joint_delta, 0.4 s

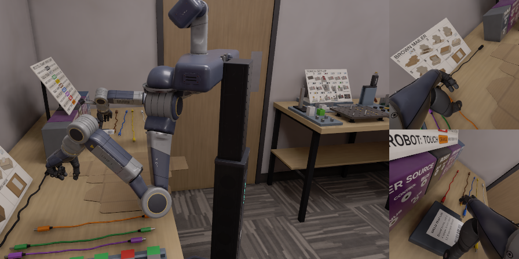R joints 22 64 -63 53 16 -87 87, 669 -278 105, 6 3 -100, 47 -88 0, 96, tips 15 -36 106, 21 130 107, 4 131 108, -12 131 105, -30 124 84. L joints 91 28 -55 123 48 -99 3, 379 332 176, 1 -21 -98, -100 -9 0, 29, tips 15 -25 124, 24 -69 126, 6 -69 125, -10 -40 66, -22 -39 59. Torso joints 652. Base. Camera -265 1029 667, 27 -90 -35, -96 -29 2

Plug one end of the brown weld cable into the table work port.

R488503502481500510501500t500500500i500500500m500500500r500500500l500501499 L499501500499500500500499t500499500i500500500m500500500r500500500l500500500 B500500500
